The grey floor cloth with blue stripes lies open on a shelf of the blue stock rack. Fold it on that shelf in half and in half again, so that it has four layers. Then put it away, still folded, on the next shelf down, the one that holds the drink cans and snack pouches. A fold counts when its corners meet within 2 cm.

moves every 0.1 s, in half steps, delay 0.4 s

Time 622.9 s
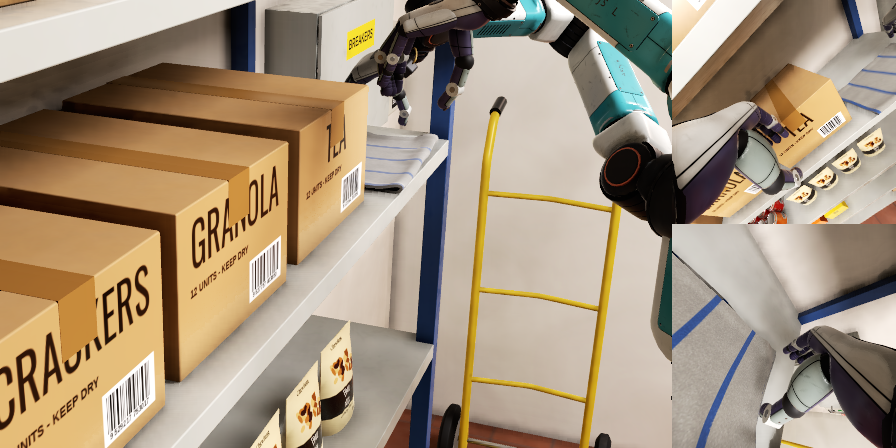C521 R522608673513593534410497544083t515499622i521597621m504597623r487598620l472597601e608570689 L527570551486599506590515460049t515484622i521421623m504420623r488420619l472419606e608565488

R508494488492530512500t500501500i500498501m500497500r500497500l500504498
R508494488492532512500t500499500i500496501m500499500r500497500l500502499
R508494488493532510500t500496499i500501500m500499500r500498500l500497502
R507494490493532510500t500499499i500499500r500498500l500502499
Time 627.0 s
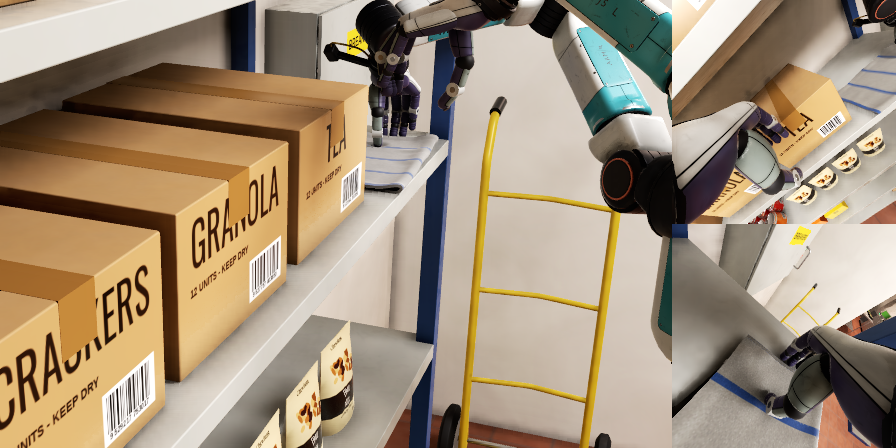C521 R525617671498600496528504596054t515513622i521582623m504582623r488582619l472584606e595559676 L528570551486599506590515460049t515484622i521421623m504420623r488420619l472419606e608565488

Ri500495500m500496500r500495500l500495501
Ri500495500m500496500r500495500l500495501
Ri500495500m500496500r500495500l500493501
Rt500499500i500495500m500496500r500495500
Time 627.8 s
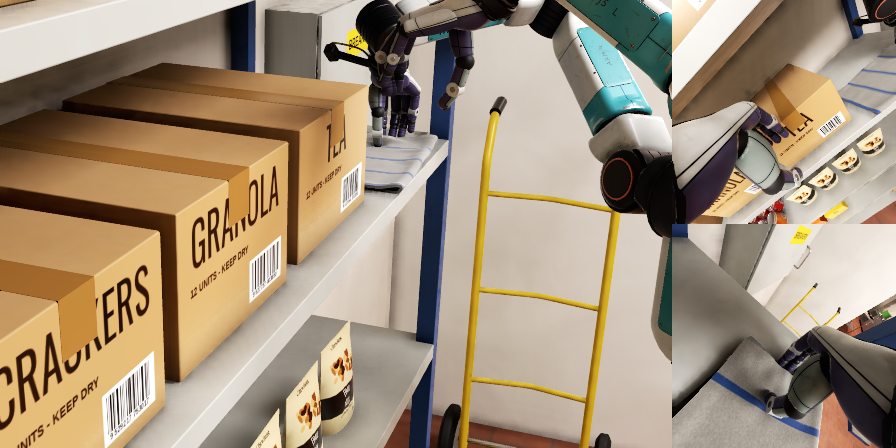C521 R525617671498600496528504596042t515514621i521569623m504571623r488569619l472573608e595559676 L528570551486599506590515460049t515484622i521421623m504420623r488420619l472419606e608565488

Rm500494499r500495500l500505500
Rm500494500r500495500
Ri500497499m500495500r500495500
Rt500498500i500496499m500495500r500495500
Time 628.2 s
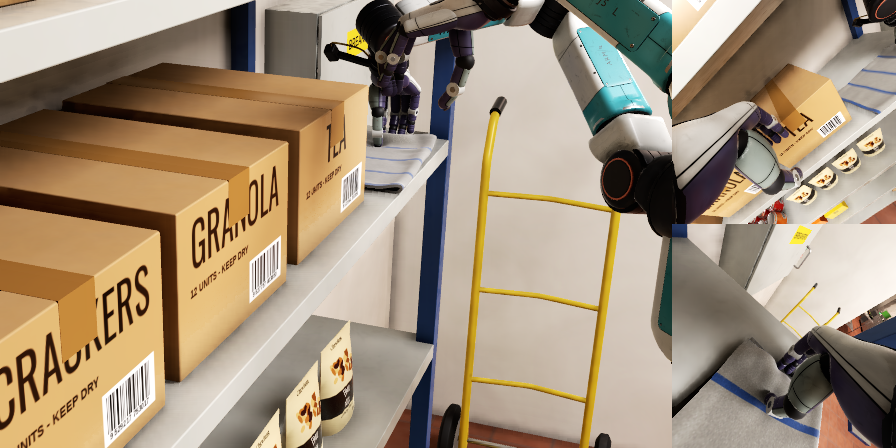C521 R525617671498600496528504596037t515513622i521563623m504566623r488563619l472570608e595559676 L528569551486599506590515460049t515484622i521421623m504420623r488420619l472419606e608565488

Rm500494500r500495500
Ri500502501m500495500r500495500
Ri500502501m500495500r500495500
Ri500498500m500494500r500495500
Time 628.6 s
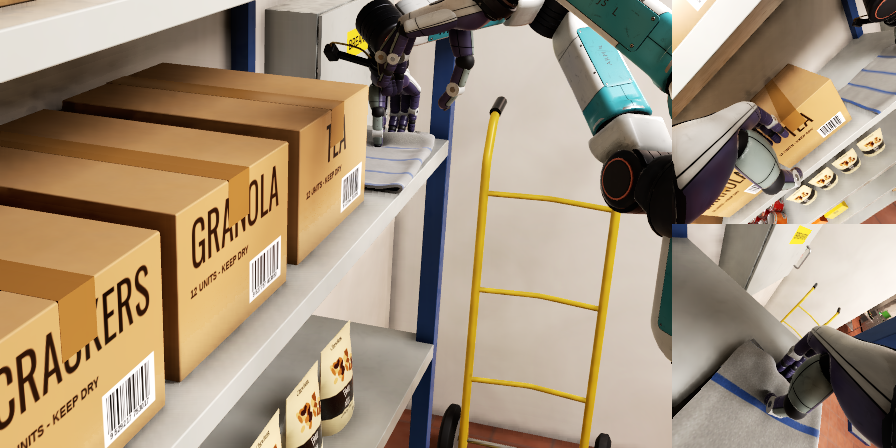C521 R525617671498600496528504596031t515513622i521558622m504559623r488557619l472574608e595559676 L528570551486599506590515460049t515484622i521421623m504420623r488420619l472419606e608565488

Rt500498501i500496499
Ri500496499
Ri500496499
Ri500496499
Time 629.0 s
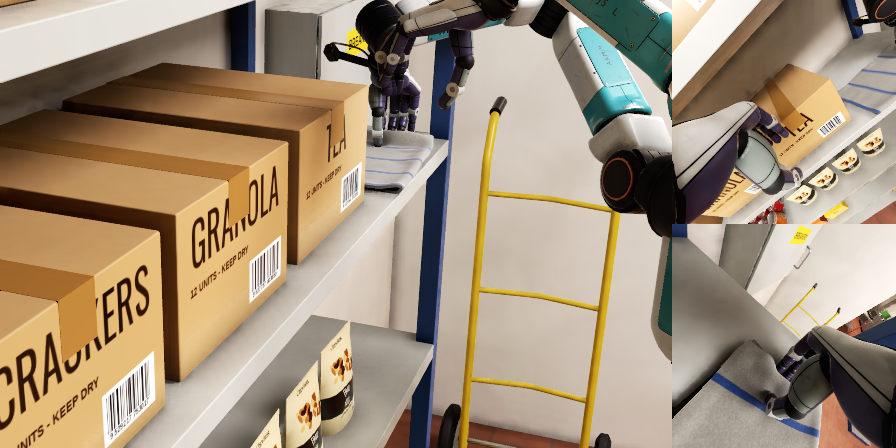C521 R525617671499600496528504596028t515512621i521558622m504552623r488551620l472575608e595559676 L528570551486599506590515460049t515484622i521421623m504420623r488420619l472419606e608565488

Ri500496499
Rt500506500m500497499
Rt502524496i499490496m501492496l500499500
Rt504539487i498482491m501489493
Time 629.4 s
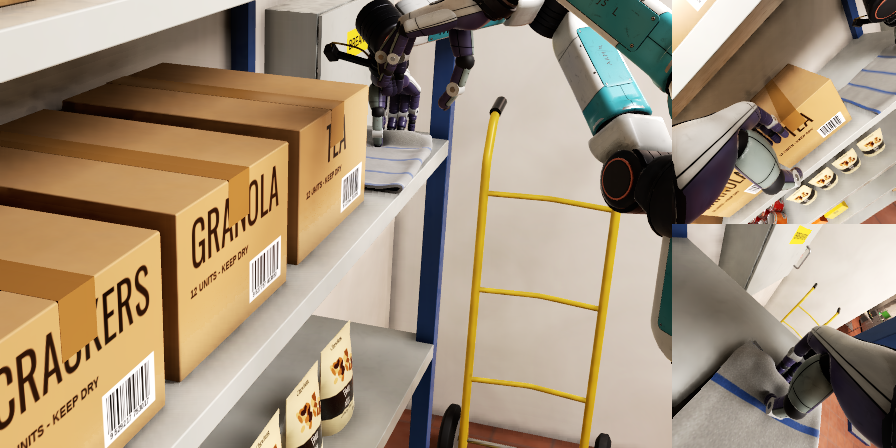C521 R525617671499600496528504596024t515512622i521553621m504548623r488548620l472575608e595559676 L528569551486599506590515460049t515484622i521421623m504420623r488420619l472419606e608565488

R499496497506500499500t505543483i498480489m501489493l500498500
R498474489513500502500t504537483i498484490l500497500
R495450472523500506500l500496500
R490432454530500509500t505536482
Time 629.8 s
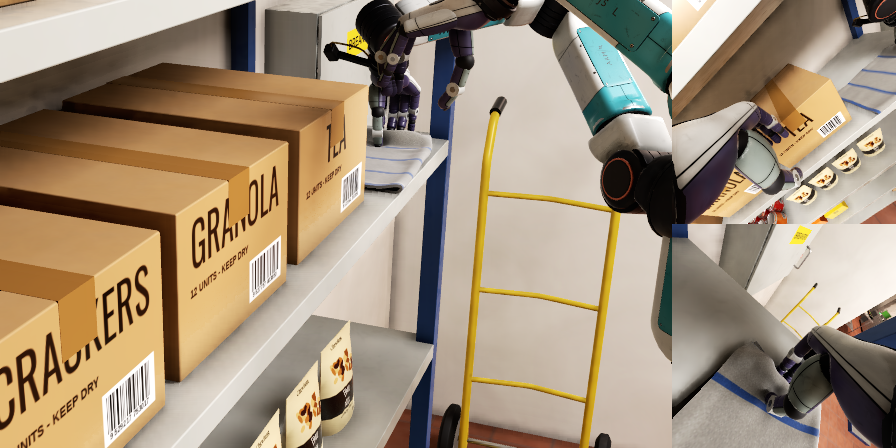C521 R525617671498600496528504596015t515517622i521548619m504545622r488547620l472574608e595559676 L528570551486599506590515460049t515484622i521421623m504420623r488420619l472419606e608565488

R487430438534496511500t505536482l500496500e483460437
R484436425533494513500t505537481e477470442
R482452427525492513500l501497500e477474442
R483468437519490511500l501497500e481480450
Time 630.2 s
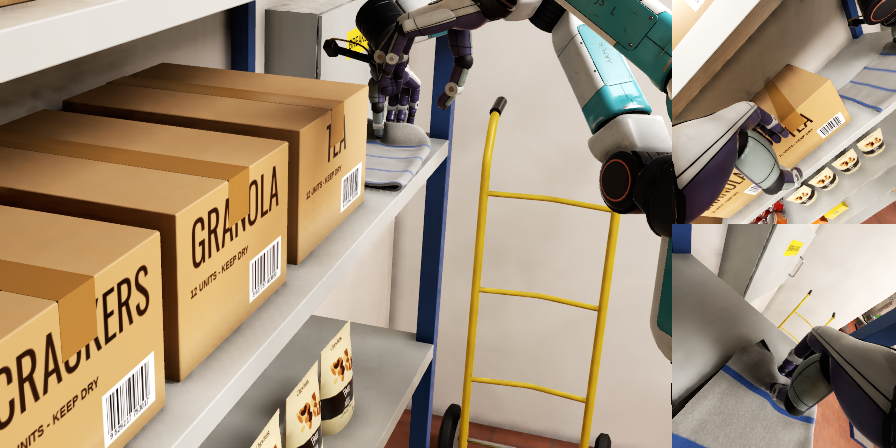C521 R524612668497600505528496596002t516528620i521544617m504545622r488547620l472571608e594555671 L527570552486599506590515460049t515484622i521421623m504420623r488420619l472419606e608565488

R490480454513492506500e484492470
R498492479l500498500
Rl500498500
hold
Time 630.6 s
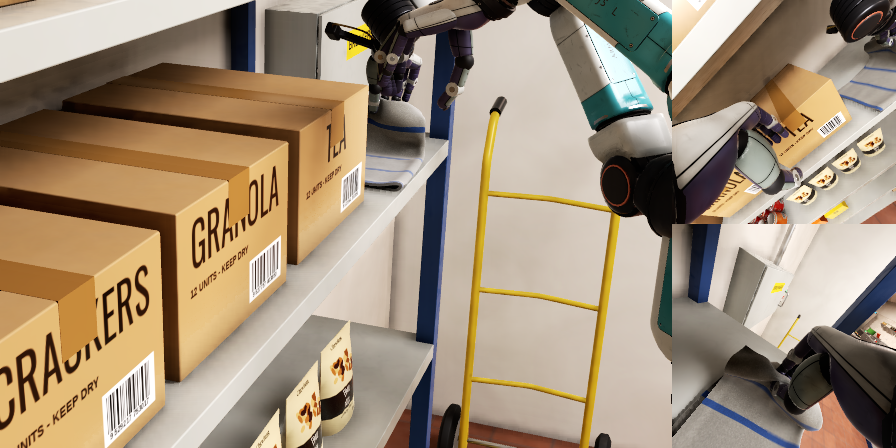C521 R520598654487595528525476594000t516531620i521545618m504546622r488547620l472567608e590547657 L527570551486599506590515460049t515484622i521421623m504420623r488420619l472419606e608565488

Rl500498500
Rl500498500
R500498500l500498500
Rl500498500
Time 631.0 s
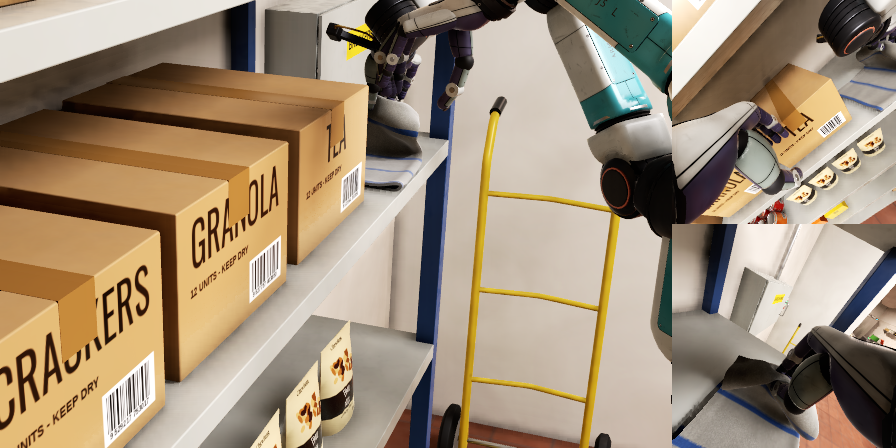C521 R518596648483593533523471593000t516531620i521545618m504546622r488547620l473564608e588546653 L527570551486599506590515460049t515484622i521421623m504420623r488420619l472419606e608565488

Rl500498500
Rl500498500
Rl500498500
R501498496496500502500l500498500
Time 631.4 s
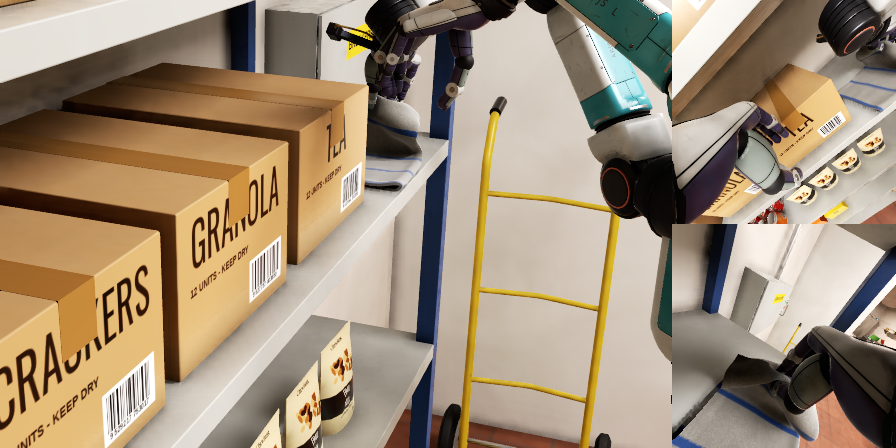C521 R518596648483593533523471593000t516531620i521545618m504546622r488547620l473562608e588546653 L527570551486599506590515460049t515484622i521421623m504420623r488420619l472419606e608565488

R498500489488498506500l500497500
R498500482480498511500l500497499
R497502476476496513500
R495506472473496515500
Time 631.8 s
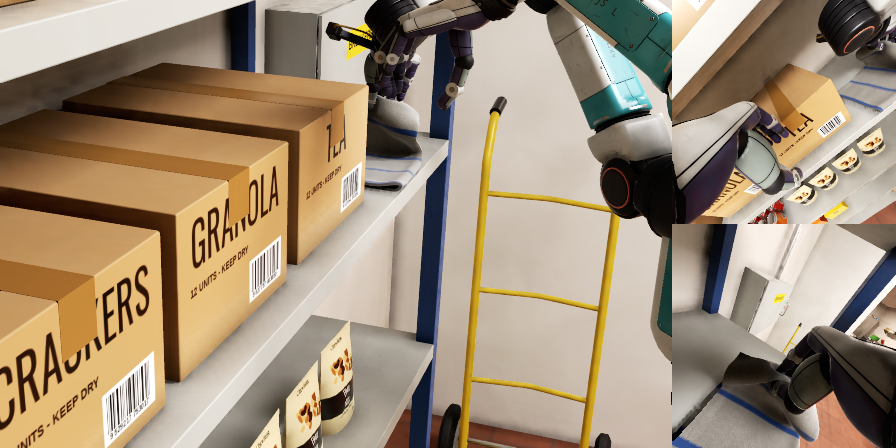C521 R518596648483593533523471593000t516531620i521545618m504546622r488547620l473559608e588546653 L527570551486599506590515460049t515484622i521421623m504420623r488420619l472419606e608565488

R494512467471496514500l500503501
R493522461471496514500
R489532453474498513500
R487542452482498509500l501498500
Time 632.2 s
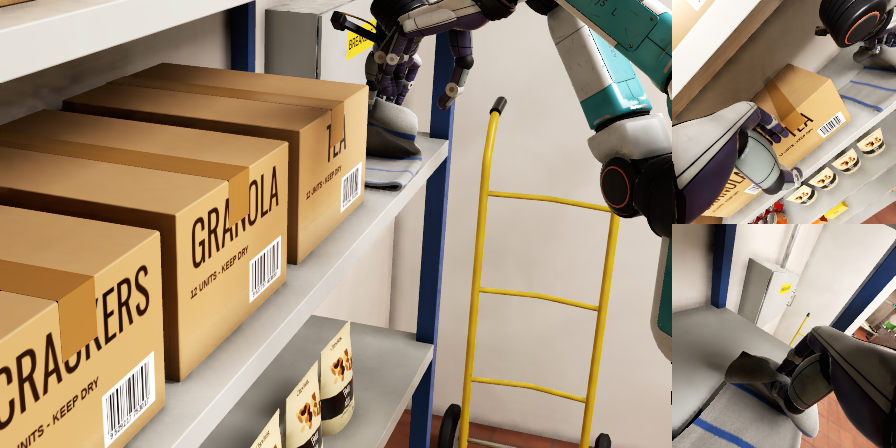C521 R517596644476595520522485596000t516531620i521545618m504546622r488547620l473556607e589547656 L527570551486599506590515460049t515484622i521421623m504420623r488420619l472419606e608565488

R486552456491498503500
R491552467l500497500e467512494
R495544479t504535482e465522505
R497526491t504533485i498486492m501491495r500501500e476522510
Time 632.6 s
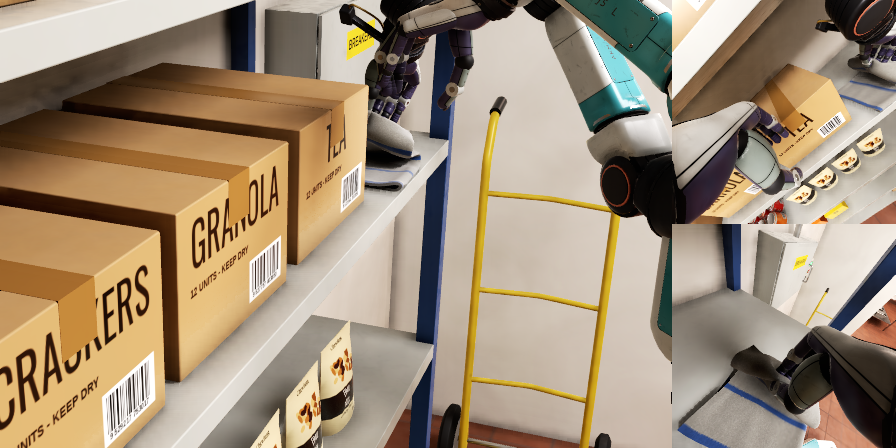C521 R515601635466594500520508598000t516531620i521545618m504546622r488547620l472559608e589550661 L528570552486599506590515460049t515484622i521421623m504420623r488420619l472419606e608565488

Rt502524493i499495498m500498498r500504500
R500498500t500510500i500508503m500510501r500509500l500504500
R500494500t499505501i500510503r500511500l500505501
R502494501t499506500i501509502m501508499l500504500
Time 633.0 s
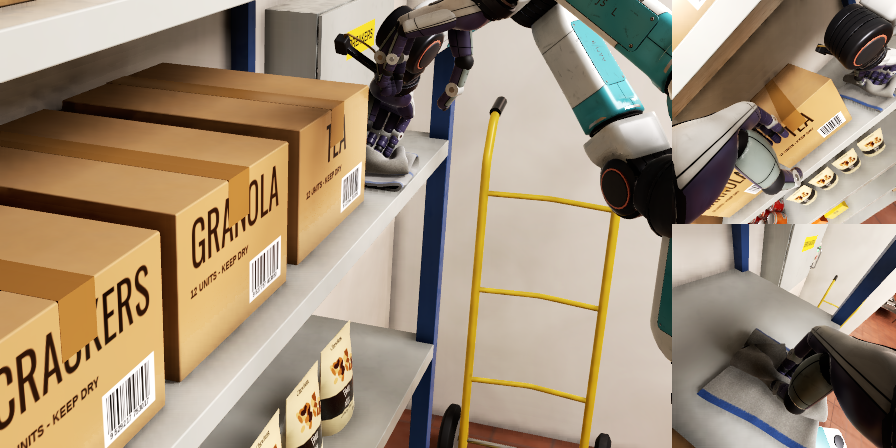C521 R512611627465593496520512597000t516531620i521545618m504546622r488547620l473556607e582553660 L527570551486599506590515460049t515484622i521421623m504420623r488420619l472419606e608565488

R501494503i500507502m500506499r499507500l500504500
R502494501t499502500i500507501m500505498r499507500l500503500
R500492500t499499500m500505499r499507501l500504500
R500492500t499496501r500507501
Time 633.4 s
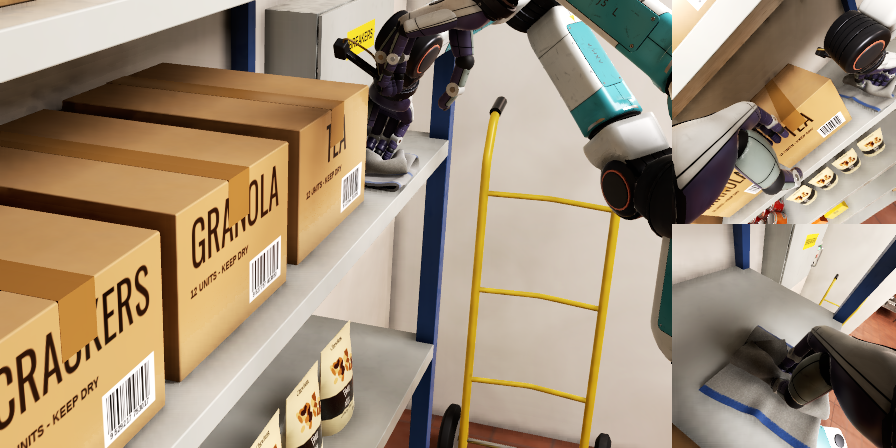C521 R512612626465593495519512597004t516536622i521553621m504555624r488554619l473558608e581554661 L528570551486599506590515460049t515484622i521421623m504420623r488420619l472419606e608565488

R502494501t499495500m500501501r500506501
R502494501t500494500i500502500m500501501r500502500l500502500
R502494501i500503500m500501501l500502500
R500492500t500497500i500502500m500502500l500503500
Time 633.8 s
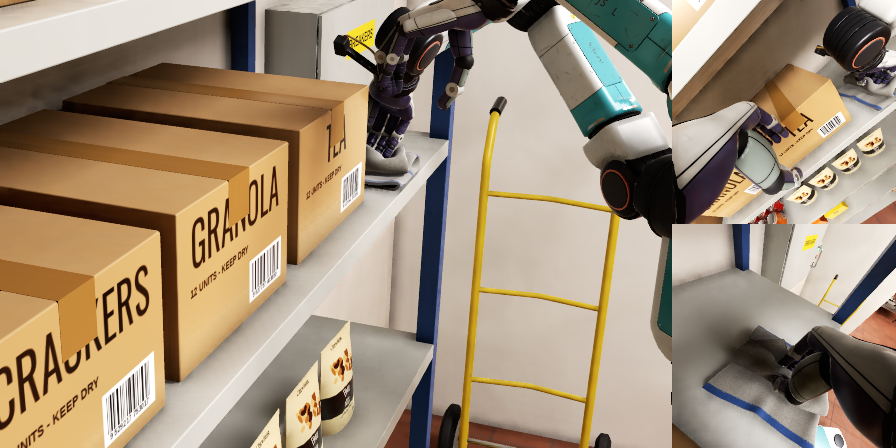C521 R512611626465593495520512597009t515538622i521562623m504562622r487562619l473563608e581554660 L527570551486599506590515460049t515484622i521421623m504420623r488420619l472419606e608565488

R501492498t500498500i500503500m500502500
R501482498t500497500m500503500r500501500l500503500
R502462501i500503500r500502500
R506454502506500499500t500497500m500503500r500503500l500503500
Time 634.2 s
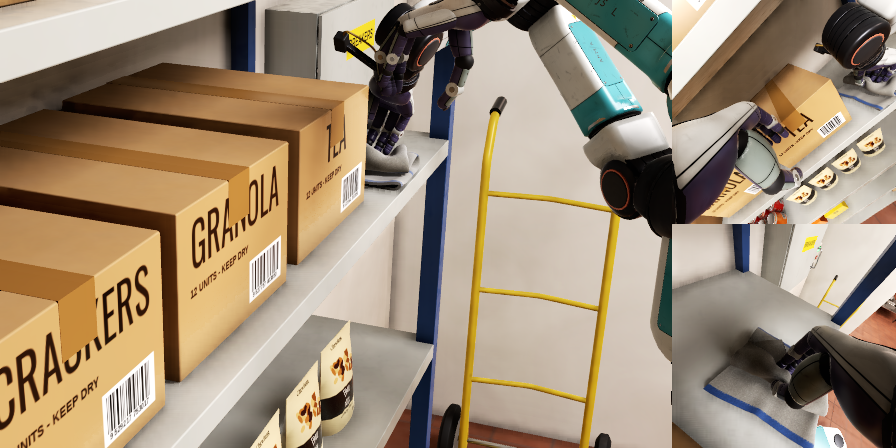C521 R512609627465593495520512597017t515532622i521564623m504564623r487566619l473565608e582553660 L527570551486599506590515460049t515484622i521421623m504420623r488420619l472419606e608565488

R510458500516500499500i500503500l500503500
R514468497522500496500t500497500m500503500r500503500l500503500
R518480498525500495500t500494500i500505500m500505500r500505500l500505500
R517490500525500495500t500491500i500508500m500508500r500508500l499508499
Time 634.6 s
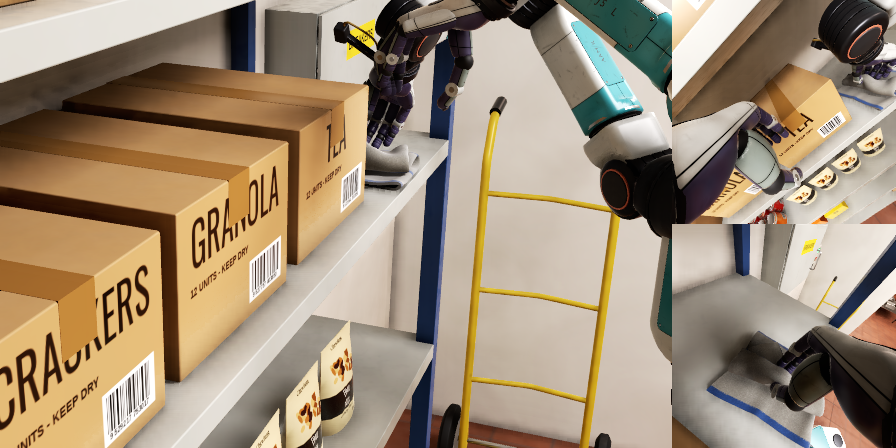C521 R512605627465593495520512597023t515529622i521567623m504567623r487567619l473569608e583552660 L527570551486599506590515460049t515484622i521421623m504420623r488420619l472419606e608565488

R513496502522500496500t500490500i500509500m500510500r500509500l499509499e494490477
R509498501514500497500m500507500e494496488
hold
hold
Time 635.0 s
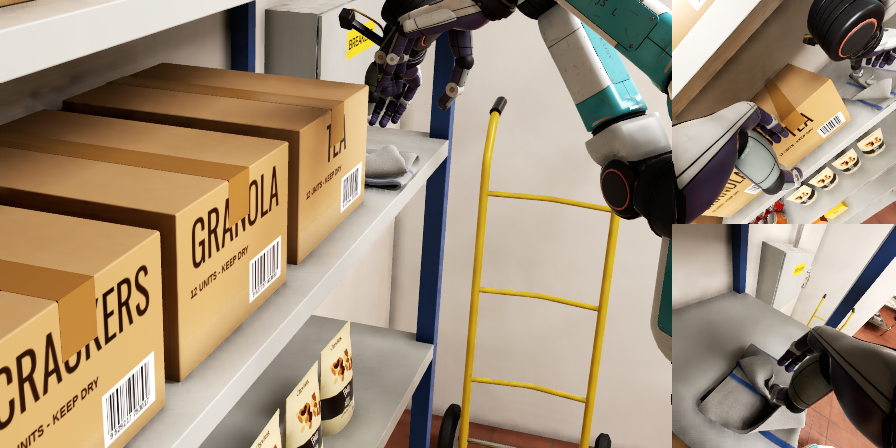C521 R515598627467594509520497598030t515525622i521571623m504570623r487571619l473573608e585548653 L527570551486599506590515460049t515484622i521421623m504420623r488420619l472419606e608565488

hold
hold
hold
hold
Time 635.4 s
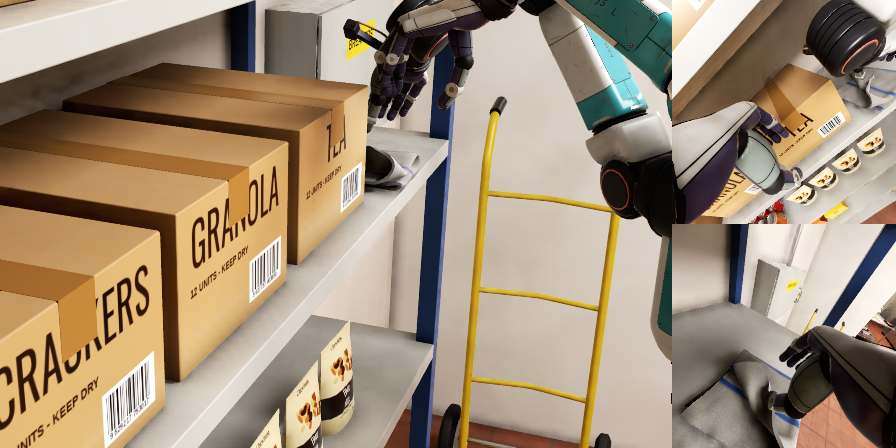C521 R517597627469593519519486597049t514516622i521579623m504580623r487580619l472581607e584546650 L527570551486599506590515460049t515484622i521421623m504420623r488420619l472419606e608565488

hold
hold
hold
hold
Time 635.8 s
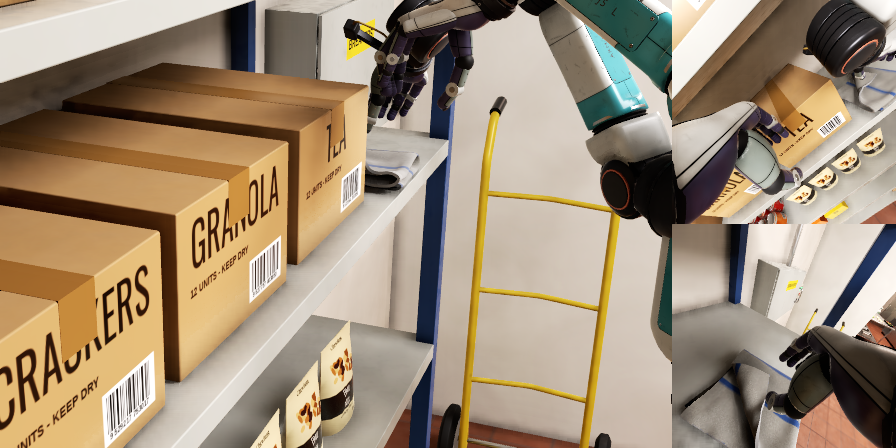C521 R517597627469593519519486597049t514516622i521579623m504580623r487580619l472582606e584546650 L527570551486599506590515460049t515484622i521421623m504420623r488420619l472419606e608565488

hold
hold
hold
hold
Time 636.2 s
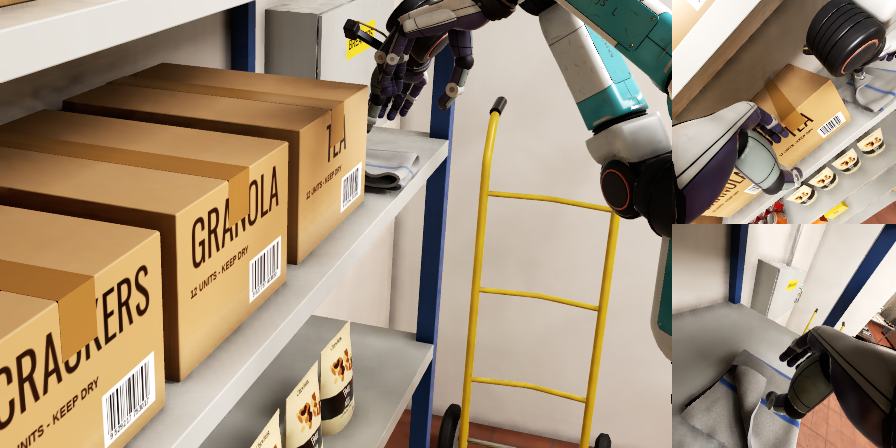C521 R517597627469593519519486597049t514516622i521579623m504580623r487580619l472582606e584546650 L527570551486599506590515460049t515484622i521421623m504420623r488420619l472419606e608565488

hold
hold
hold
hold
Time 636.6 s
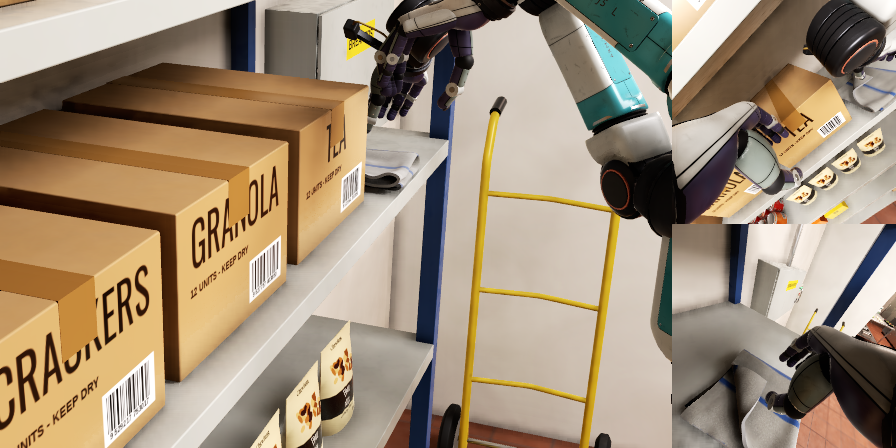C521 R517597627469593519519486597049t514516622i521579623m504580623r487580619l472582606e584546650 L527570551486599506590515460049t515484622i521421623m504420623r488420619l472419606e608565488

hold
hold
hold
R503500499500492500500
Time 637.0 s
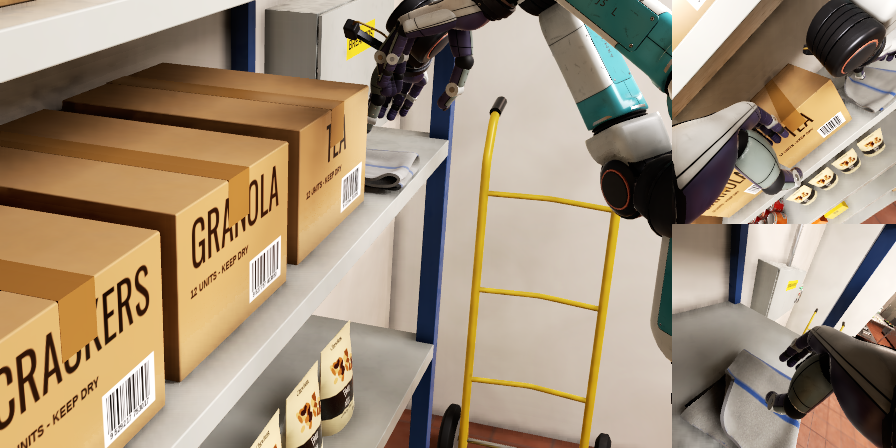C521 R517597627469593519519486597049t514516622i521579623m504580623r487580619l472582606e584546650 L527570551486599506590515460049t515484622i521421623m504420623r488420619l472419606e608565488

R504500501500482500500
R504500501500474500500
R504500501501470498500
R506498499501466498500
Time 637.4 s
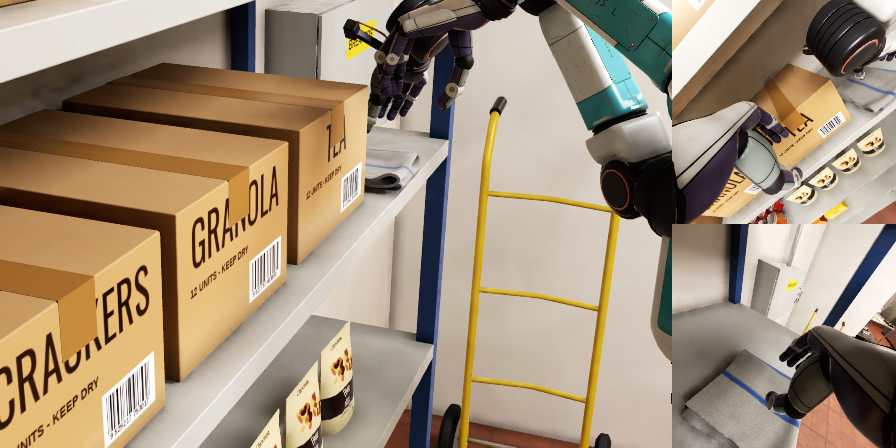C521 R517597627469593519519486597049t515516622i521579623m504580623r487580619l472582606e584546650 L527570551486599506590515460049t515484622i521421623m504420623r488420619l472419606e608565488

R507500497501466498500
R508500498502466497500
R508498498502466497500
R509498497502466497500
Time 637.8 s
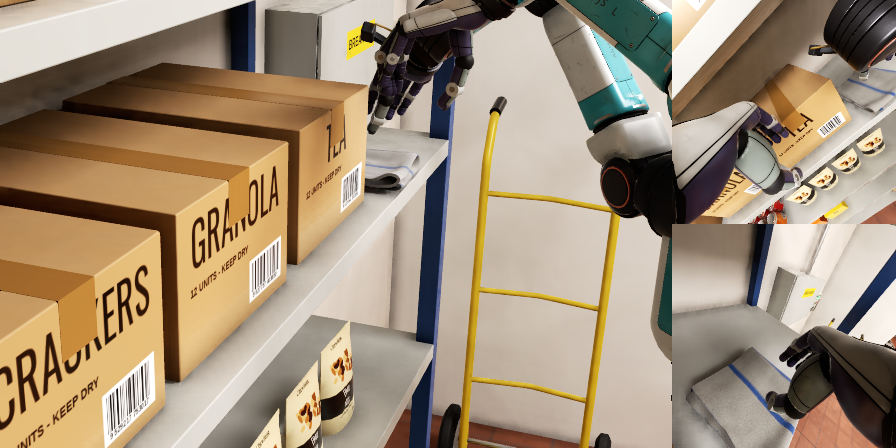C521 R518598627466593513498486599049t515516622i521579623m504580623r487580619l472582606e587547656 L527570551486599506590515460049t515484622i521421623m504420623r488420619l472419606e608565488

R511500495505466496500
R511502491508466496500
R512502489508466496500
R515500489509468494500
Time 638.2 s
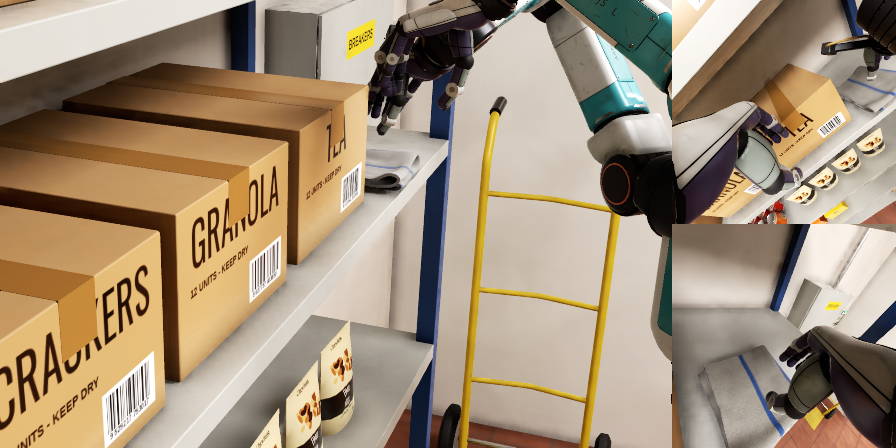C521 R519597626466594505472485595049t515516622i521579623m504580623r487580619l472582606e591551664 L527570551486599506590515460049t515484622i521421623m504420623r488420619l472419606e608565488

R516500487512470494500
R518504481516470494500
R522510476519474496500
R521522470526482498500
